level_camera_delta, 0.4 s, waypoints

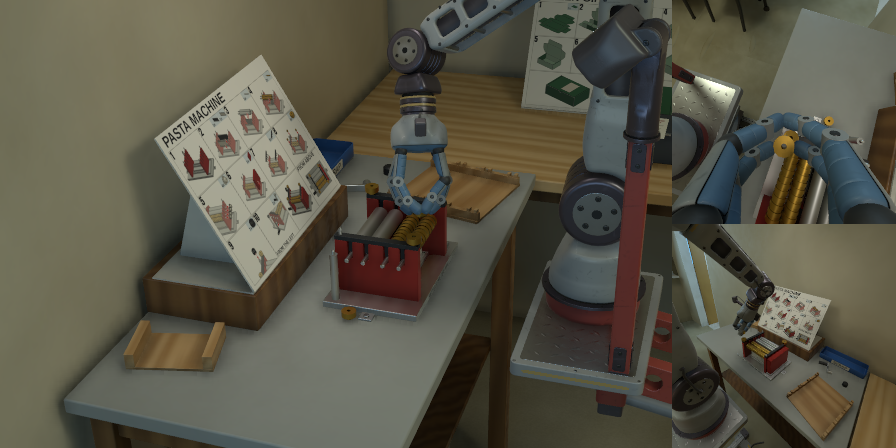R 103 782 1547, -2 88 -47, -100 -2 0, 0, tips 18 -6 146, 18 5 146, -18 17 146, -18 -18 146. Base. Camera 976, -2 46 89, 100 5 0

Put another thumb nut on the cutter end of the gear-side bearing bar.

R532489611500532500500t500512494i500481490m500481492r500519492 B500500500
